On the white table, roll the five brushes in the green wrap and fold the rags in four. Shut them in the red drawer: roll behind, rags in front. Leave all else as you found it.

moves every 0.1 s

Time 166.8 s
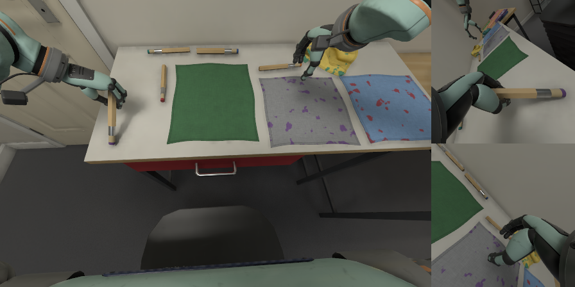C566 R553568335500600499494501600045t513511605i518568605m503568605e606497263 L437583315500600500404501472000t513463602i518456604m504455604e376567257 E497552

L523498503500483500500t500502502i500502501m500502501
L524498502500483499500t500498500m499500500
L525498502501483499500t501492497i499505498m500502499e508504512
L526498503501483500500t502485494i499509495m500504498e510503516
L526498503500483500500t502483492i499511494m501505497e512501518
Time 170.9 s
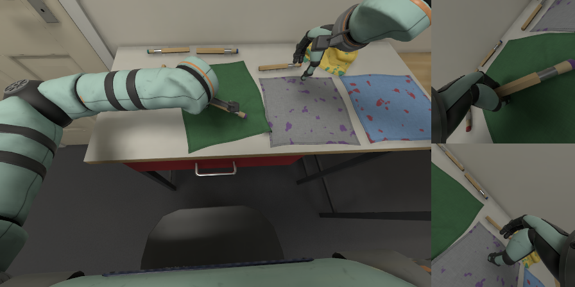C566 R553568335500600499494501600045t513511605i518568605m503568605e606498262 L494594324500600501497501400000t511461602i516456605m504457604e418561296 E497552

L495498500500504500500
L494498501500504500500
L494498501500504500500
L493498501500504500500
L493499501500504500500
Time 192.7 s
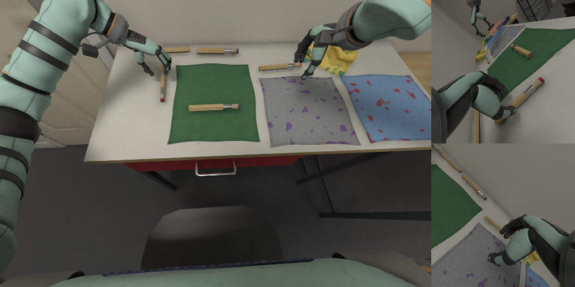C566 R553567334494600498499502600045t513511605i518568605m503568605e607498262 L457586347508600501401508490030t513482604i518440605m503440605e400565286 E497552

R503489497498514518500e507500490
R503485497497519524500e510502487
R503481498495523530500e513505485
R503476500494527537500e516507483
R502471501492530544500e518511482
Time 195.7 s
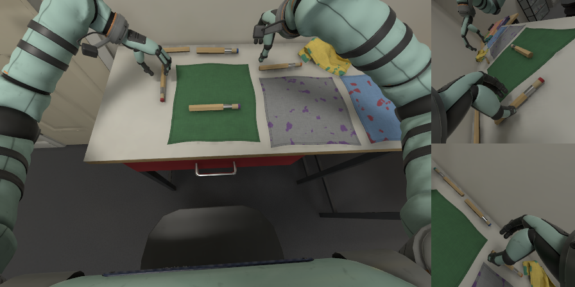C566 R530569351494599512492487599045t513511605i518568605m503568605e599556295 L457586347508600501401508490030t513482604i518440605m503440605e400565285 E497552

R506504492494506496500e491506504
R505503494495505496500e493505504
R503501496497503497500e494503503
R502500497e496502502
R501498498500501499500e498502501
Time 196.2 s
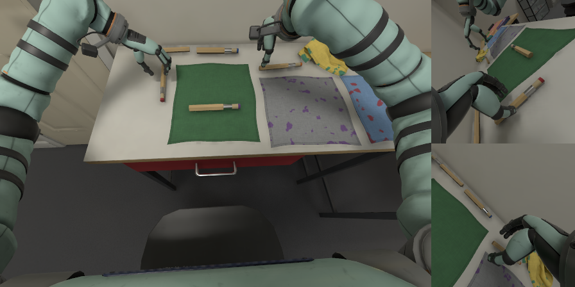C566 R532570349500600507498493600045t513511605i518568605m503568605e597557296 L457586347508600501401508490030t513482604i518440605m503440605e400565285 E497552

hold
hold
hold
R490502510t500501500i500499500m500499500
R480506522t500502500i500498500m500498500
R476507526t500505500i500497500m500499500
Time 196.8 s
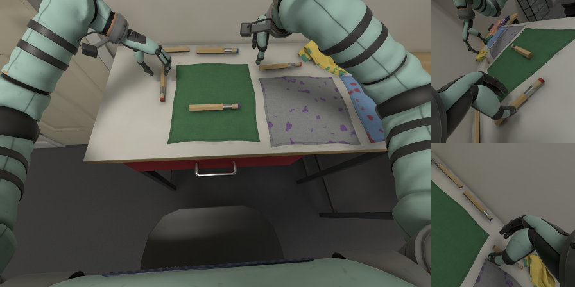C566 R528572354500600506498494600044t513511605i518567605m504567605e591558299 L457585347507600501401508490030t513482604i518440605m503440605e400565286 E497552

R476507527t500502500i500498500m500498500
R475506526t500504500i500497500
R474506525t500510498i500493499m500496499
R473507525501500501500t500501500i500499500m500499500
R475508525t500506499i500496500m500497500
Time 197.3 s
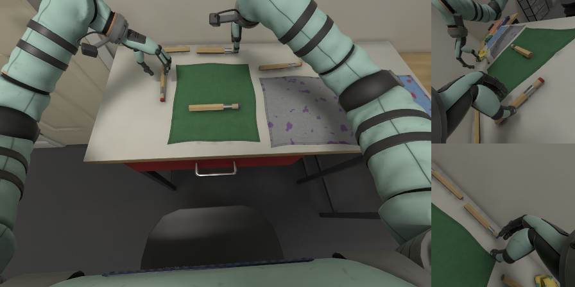C566 R514576369500600505499495600031t513519604i518561605m504564605e574559304 L457585347508600501401508490030t513482604i518440605m503440605e400565285 E497552

R481510521t500496501i500502501m500500501
R486511518
R489512517502500500500i500502500
R489512517
R488512516502499501500
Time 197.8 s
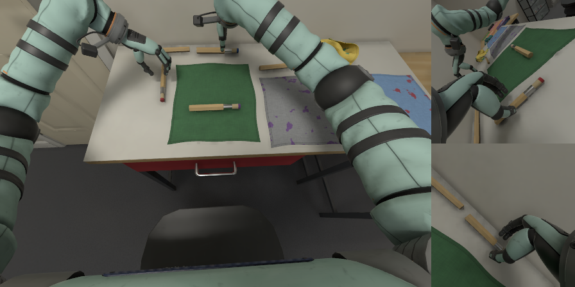C566 R505583380500600506499494600035t513516605i518563605m504564606e562559306 L457585347508600501401508490030t513482604i518440605m503440605e400565285 E497552

R489511514
R494506508502500500500
hold
hold
hold
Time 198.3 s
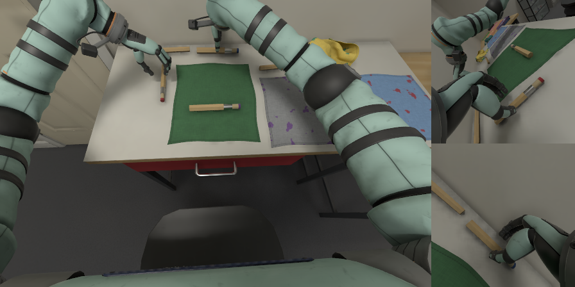C566 R502587384500600508498492600035t513515605i518563605m504564606e557559306 L457585347508600501401508490030t513482604i518440605m503440605e400565285 E497552

hold
R502504501m500499500
R503509502499500500500t500501500i500499500
R503511502
R503510503499500500500
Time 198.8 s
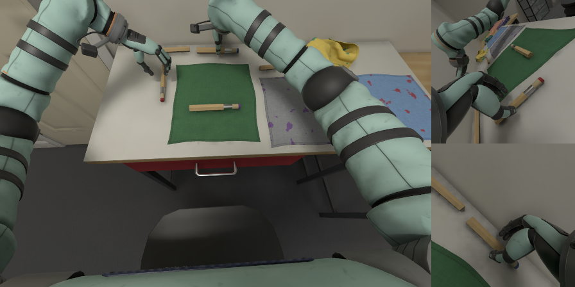C566 R503591385500600507498493600034t513516605i518563605m504563605e557560306 L457586347508600501401508490030t513482604i518440605m503440605e401565285 E497552

R501506501
R501502499
R501501498
R501501498
hold
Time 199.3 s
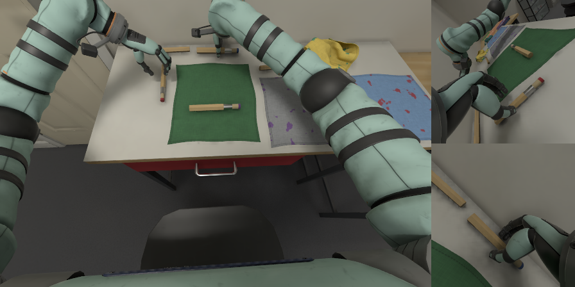C566 R503594386500600506498494600034t513516605i518562605m504563605e556561306 L457585347508600501401508490030t513482604i518440605m503440605e400565285 E497552

hold
Rt500503500i500497500m500497500
Rt500505500i500492500m500491500
Ri500494500m500492500
Rt500505500i500495500
Rt500505500i500495500m500496500
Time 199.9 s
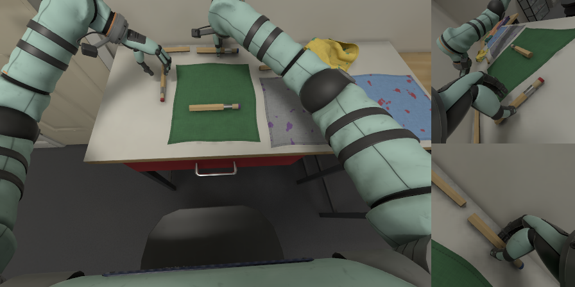C566 R503594386500600506498494600022t513521605i518556605m504555606e556561306 L457586347508600501401508490030t513482604i518440605m503440605e401565285 E497552

Rt500505500i500496500
Rt500502500i500499500
Rt500506498i500497499m500498499
Rt500508497i500495498m500497498
hold
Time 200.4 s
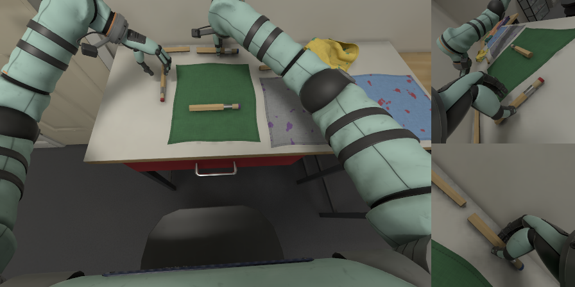C566 R503594386500600506498494600016t513524604i518553605m504553605e556561306 L457586347508600501401508490030t513482604i518440605m503440605e400565285 E497552

Rt500508498i500494498m500496498
Rm500496499
hold
hold
hold
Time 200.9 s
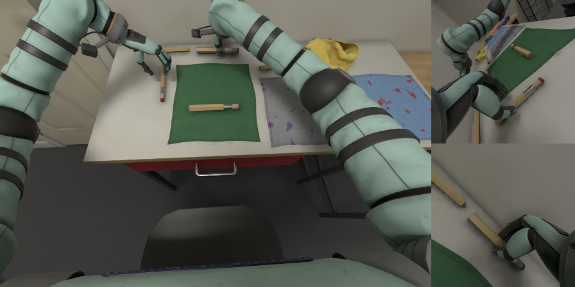C566 R503594386500600506498494600014t513525604i518552605m503552605e556561306 L457585347508600501401508490030t513482604i518440605m503440605e400565285 E497552

R502498499
hold
hold
hold
R501495497
R500492497
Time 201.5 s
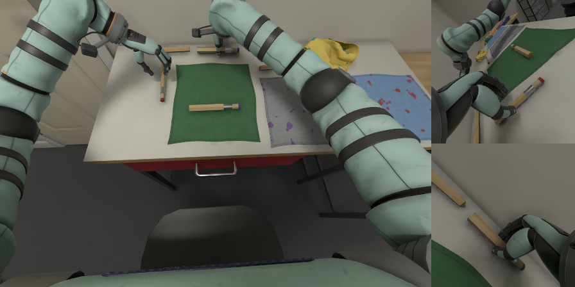C566 R503593386500600506498494600014t513525604i518552605m503552605e557561306 L457585347508600501401508490030t513482604i518440605m503440605e400565285 E497552

R500490497
R501490497
R501490497
R501491497
R501494498
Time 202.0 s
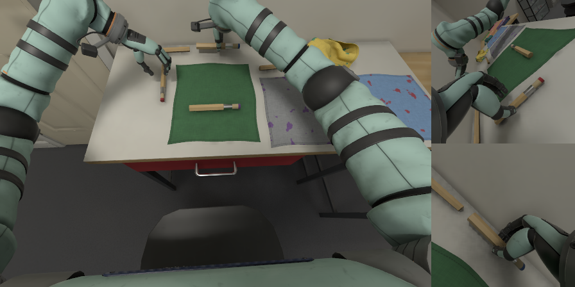C566 R503589385500600506498494600014t513525604i518552605m503552605e557559306 L457585347508600501401508490030t513482604i518440605m503440605e400565285 E497552

hold
hold
R500495488
R499492478500499500500
R499491475
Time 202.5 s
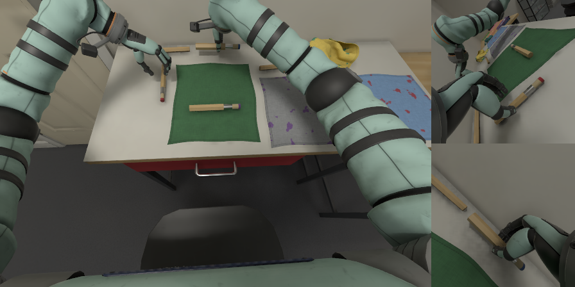C566 R503587381500600507498493600014t513525604i518552605m503552605e560561306 L457586347508600501401508490030t513482604i518440605m503440605e401565285 E497552

R498492474500499500500
R497495470e510505497
R497498465499499500500
R497498461
R499499460
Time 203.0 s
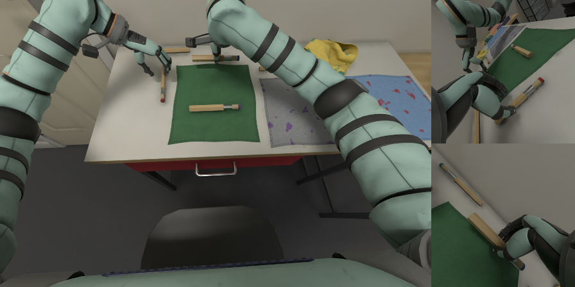C566 R501586364500600507496493600013t513525604i518552605m503552605e566566304 L457586347508600501401508490030t513482604i518440605m503440605e401565285 E497552

R499498461
R498498461499499500500t502507498
R498499462
R498499463
R498502470
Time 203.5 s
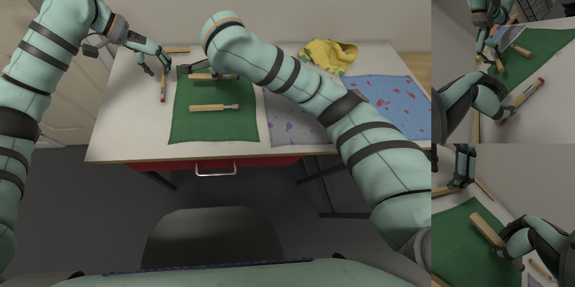C566 R500586344499600507495493600013t514525604i518552605m503551605e570570302 L457586347508600501401508490030t513482604i518440605m503440605e401565285 E497552

R498505477
R499506480
R500506482
R501505489
R501505496t499507499
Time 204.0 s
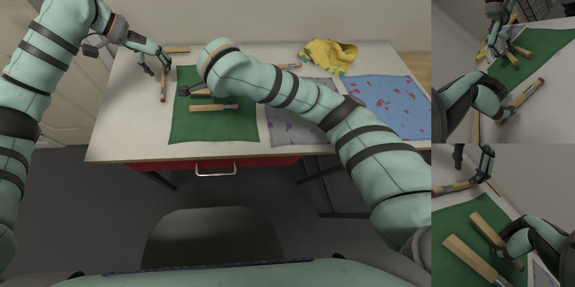C566 R499590334499600506495494600013t514525604i518552605m503551605e570573301 L457586347508600501401508490030t513482604i518440605m503440605e401565286 E497552

R501505499
R500505499
R500505498
R501505498
hold
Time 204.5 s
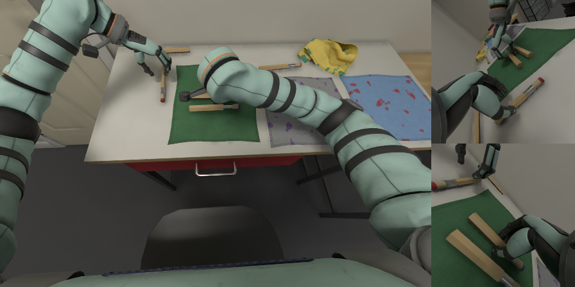C566 R499594334500600506495494600013t513525605i518551605m503551605e571575299 L457586347508600501401508490030t513482604i518440605m503440605e401565286 E497552

Rt500506498i499496499m500498499
hold
hold
Rt500503500i500498500m500499500
Rt500500501i501500500m500499500
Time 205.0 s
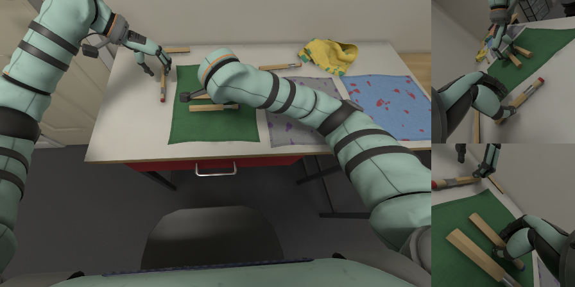C566 R499594334500600506495494600014t513525604i517552605m503552605e571575299 L457586347508600501401508490030t513482604i518440605m503440605e401565286 E497552

Rt500499500i501501500m500501500
Rt500499500i500502500m500502500
Rt500498500i500502500m500503500
Rt500497500i500503500m500503500
Rm500504500
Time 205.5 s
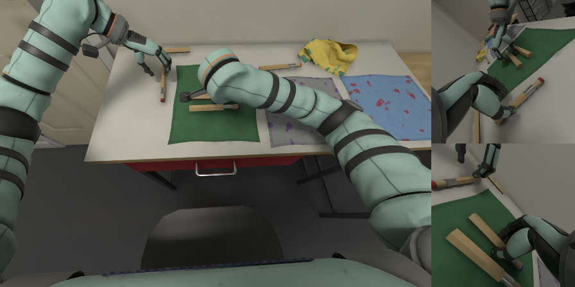C566 R499594334500600506495494600019t513522605i518554605m503555605e571575299 L457586347508600501401508490030t513482604i518440605m503440605e401565286 E497552

Ri500503500
hold
hold
hold
hold
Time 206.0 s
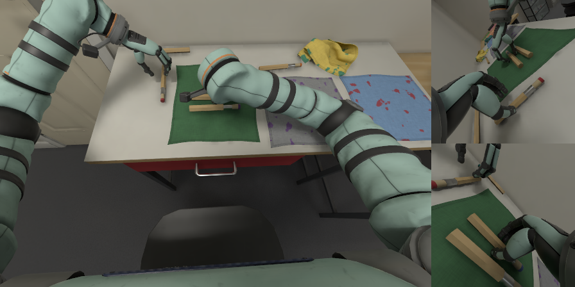C566 R499594334500600506495494600024t513521605i518557605m503557605e571575299 L457586347508600501401508490030t513482604i518440605m503440605e401565286 E497552

hold
hold
hold
R501493498
R502488498
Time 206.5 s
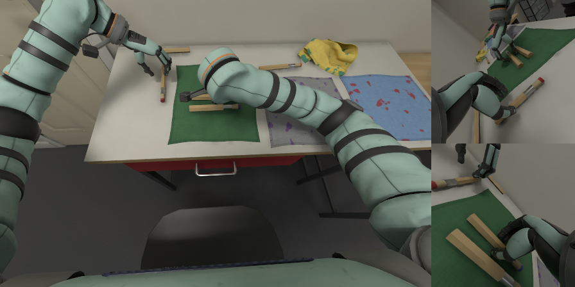C566 R499593334499600506495494600024t513521605i518557605m503557605e571575300 L457586347508600501401508490030t513482604i518440605m503440605e401565286 E497552

R501487499
R500487499
R501486498
R503486499i500501500m500501500
R516489508500499500500
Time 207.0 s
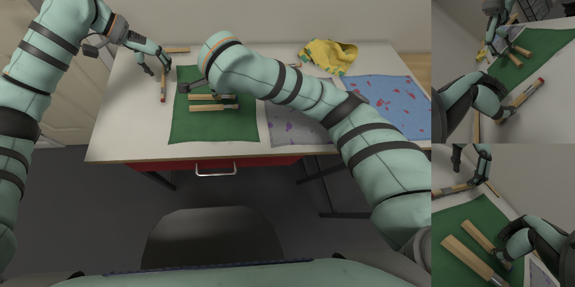C566 R500586334500600506495494600024t513521605i518557605m503558605e571570302 L457586347508600501401508490030t513482604i518440605m503440605e401565286 E497552

R529492517500498500500t500499500i500502500m500502500
R536495521m500501500
R538496522500499500500t500498500m500501500
R538497522500498500500i500501500m500501500
R538497523501498500500t500498500i500501500
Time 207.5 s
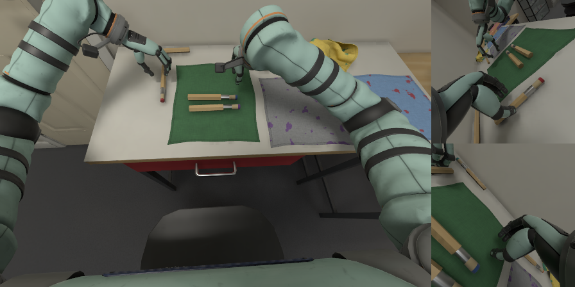C566 R518584346499600506492494599027t513519605i518559605m503559605e586571297 L457586347508600501401508490030t513482604i518440605m503440605e400565285 E497552

R538497522m500501500
R537497520501499500500
R537500519500498500500
R538503519500498500500
R538505520501498500500
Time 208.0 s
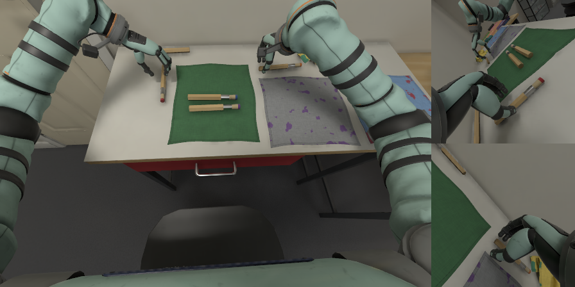C566 R539585358499600506488494599029t513518605i518560605m503560605e598570290 L457586347508600501401508490030t513482604i518440605m503440605e400565285 E497552

R539505520
R539505520500499500500e510504491
R536505519500498500500
R522503511
hold
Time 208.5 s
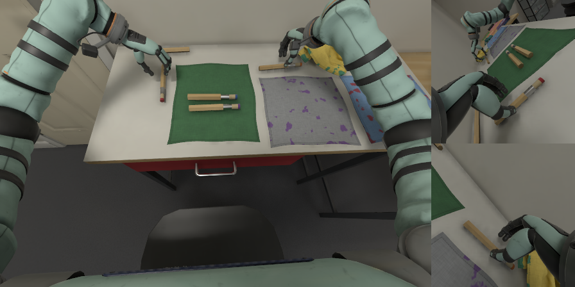C566 R557588368498600506485494599029t513518605i518560605m503560605e604571285 L457586347507600501401508490030t513482604i518440605m503440605e400565285 E497552

R500498499
hold
L500499499
R499501499 L500503499
R499504499t500501500i500499500m500499500 L501506498t500499500i500501500m500501500
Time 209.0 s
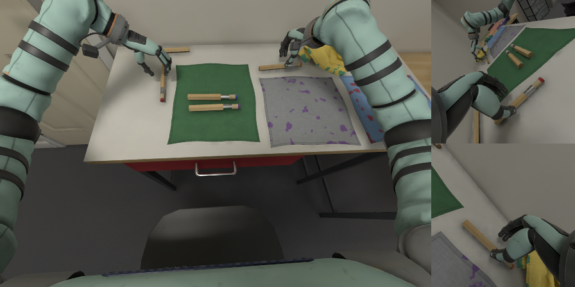C566 R557588368499600506485494599029t513518605i518560605m503560605e604571286 L457586347508600501401508490030t513482604i518440605m503440605e400565285 E497552

R499505500 L501507498
R499505500t500502500i499500500 L500507498500501500500
R498506500t500501500i500499500 L500508498t500496500m500501500
R498506500 L501509499t500499500
R498505499 L501506499t500497500i500501500m500501500
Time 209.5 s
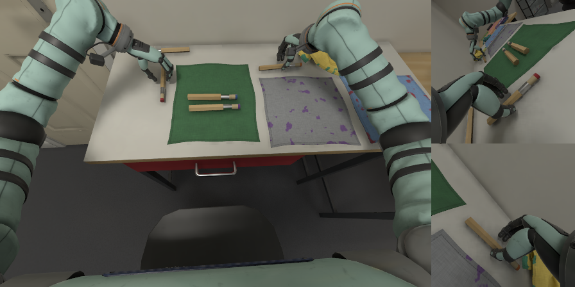C566 R557592369499600506485494599027t513520605i518559605m503559605e603573285 L458592347508600501401508491026t513479604i518441605m503441605e401568285 E497552

R499503499 L500503499t500501500i500500501m500499500
R499502498 L500501498m500499500
R499502498 L500501498
hold
L500500499
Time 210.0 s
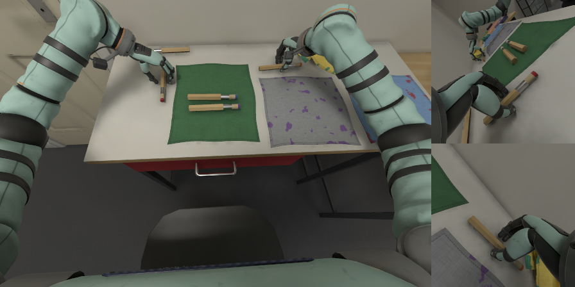C566 R556594369499600506485494599026t512520605i518559605m503559605e603574285 L458593347507600501401508491027t513480604i518441606m503440605e401569284 E497552

Rt500503500i500498500m500497500 Lt500498500i500505499m500503500
Rt500505500i500496500m500495500 Lt500496500i500507499m500505500
Ri500496500m500495500 Lm500505500
R500500499t500506500i500495500m500495500 Lt500496500i500505500m500505500
Rt500505500i500495500m500495500 Lt500496500m500505500
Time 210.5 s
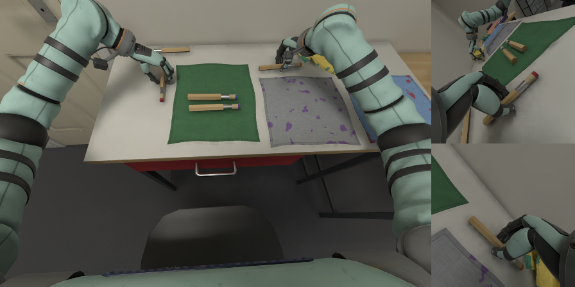C566 R556594369499600506485494599018t512524605i518554605m503554605e603574285 L458594347507600501401508491018t513476604i518447605m503446605e401569284 E497552

Rt501504499i500499500m500499500
Rt501508498i500496499m500497499 Lt499500500m500501500
Lt500497499i499503499m500501499
Ri499495499 Lt500494498i499504499
L500498499
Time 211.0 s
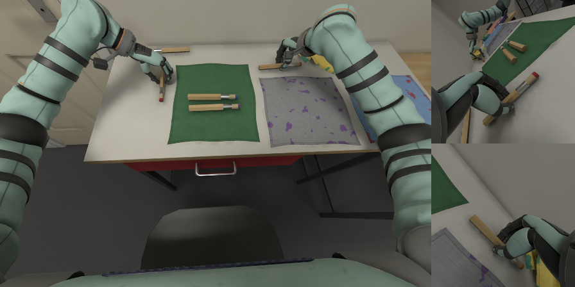C566 R556594369499600506485494599012t513527604i518552605m503552605e603574285 L458594347507600501401508491013t513475604i517449605m503448605e401569284 E497552

Lt500494499i500504499m500502500
hold
Ri500497499 Lm500503499
R500499499 Li500505499
R500495499 L501495499
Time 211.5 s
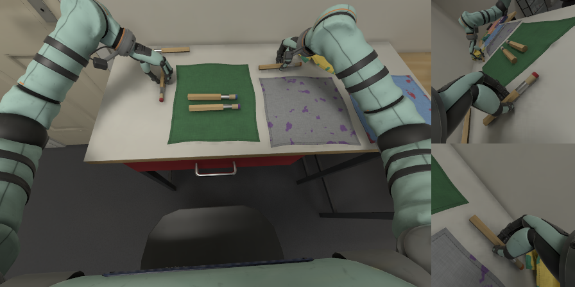C566 R556594369499600506485494599012t513527604i517552605m503552605e603574285 L458593347508600501401508491012t513474604i518450605m503449605e401569284 E497552

R500491499 L501491499
R500488499 L500489499t501494499m500502500
R500488499t500506499i500496499m500497499 L499489499i500503499
R500489499 L499489499t500503501i500496501m500498501
R500490499 L499490499t499504501
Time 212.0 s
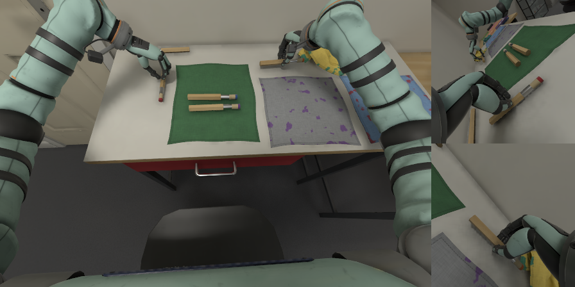C566 R556589369499600506485494599011t513528605i517551605m503551605e603572286 L458589347507600501401508491003t514468603i518454604m503451605e401567285 E497552

R500493499
Rt499505498i500497499m501498499 L500497499
Rt499503499i500498500 Li500499500
Rt499502499m500499500
Rt500503499i500498499m500498500
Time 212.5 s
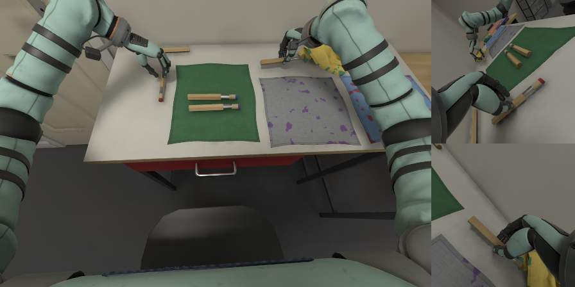C566 R556588369499600506485494599011t512527605i518551606m504551605e603571286 L458587347507600501401508491010t513472604i518450605m503449605e401566285 E497552

Rt500504499
Ri500498499
R499499499t500505499i500497499
Rt501507498m500497498
hold
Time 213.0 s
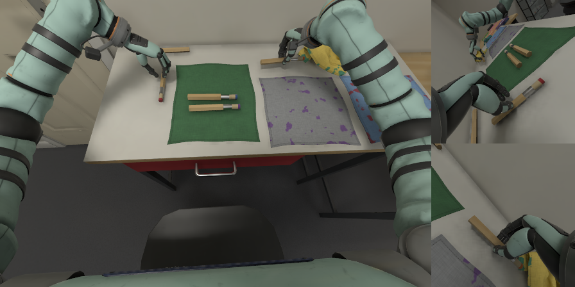C566 R556588369499600506485494599011t512527604i518551605m504551606e603571286 L458587347507600501401508491010t513472604i518449605m503449605e401566285 E497552

Rt501506499m500497499
Ri500496499
R492496494t500507498
R478492485500501500500t500506498
R469489478500502500500t500505498i500498499m500498499
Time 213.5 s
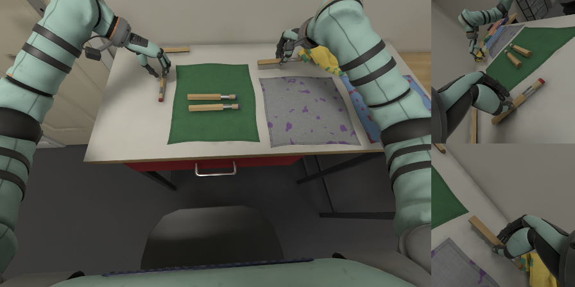C566 R551587366499600506486494599010t512528605i518551605m503551606e602571287 L458587347507600501401507491010t513472604i518449605m503449605e400566285 E497552

R468489476500502500500t500503499
R468492477i500499500
R468494477500501500500t500506499i500497500
R467497476500502500500t500507498i500496499m500497499
R465497475
